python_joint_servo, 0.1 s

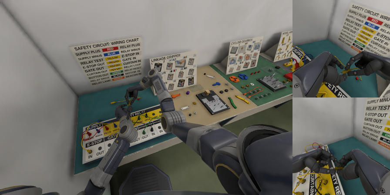R joints -9 50 9 41 47 -96 -37, 528 14 141, -57 36 -73, 54 84 0, 3, tips 15 37 125, 24 54 125, 6 57 126, -10 42 56, -22 42 51. L joints -73 0 33 97 -55 -59 133, 507 33 134, 72 -44 -53, -53 -85 -1, 9, tips 16 -28 125, 16 -61 125, 7 -44 69, -10 -41 61, -22 -40 55. Torso joints 703. Base. Head -11 52. Camera 108 -14 708, 61 -12 -78, -19 -98 0
right.servo_j([-0.152, 0.864, 0.163, 0.719, 0.814, -1.672, -0.646])
right.gripper.move(0.003)
right.move_thumb(0.015, 0.037, 0.125)
right.move_index(0.024, 0.054, 0.125)
right.move_middle(0.006, 0.057, 0.126)
right.move_ring(-0.010, 0.042, 0.056)
right.move_little(-0.022, 0.042, 0.051)
left.servo_j([-1.278, -0.002, 0.570, 1.701, -0.960, -1.029, 2.314])
left.gripper.move(0.009)
left.move_thumb(0.016, -0.028, 0.125)
left.move_index(0.016, -0.061, 0.125)
left.move_middle(0.007, -0.044, 0.069)
left.move_ring(-0.010, -0.041, 0.061)
left.move_little(-0.022, -0.040, 0.055)
torso.move(0.703)
base.move(0.000, 0.000, 0.000)
head.move(-0.192, 0.899)

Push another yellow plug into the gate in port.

right.gripper.move(0.000)
right.move_thumb(0.016, 0.050, 0.120)
right.move_index(0.022, 0.049, 0.123)
right.move_middle(0.005, 0.049, 0.123)
right.move_little(-0.021, 0.041, 0.051)
left.gripper.move(0.011)
left.move_thumb(0.015, -0.028, 0.125)
left.move_index(0.015, -0.065, 0.126)
left.move_middle(0.007, -0.043, 0.073)
left.move_ring(-0.010, -0.041, 0.064)
left.move_little(-0.022, -0.040, 0.057)
head.move(-0.190, 0.898)
